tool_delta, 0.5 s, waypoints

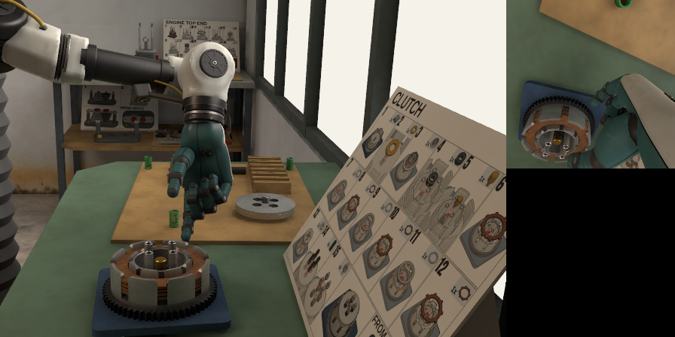R -88 286 765, -12 43 -89, 16 90 41, 48, tips 16 3 125, 15 89 126, 6 44 74, -10 41 66, -21 39 59. Base. Camera 1175, 1 28 96, 100 -4 0

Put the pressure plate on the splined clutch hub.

R478532422473528545471t500520500i500478500m500499500r500500500l499500500 B500500500
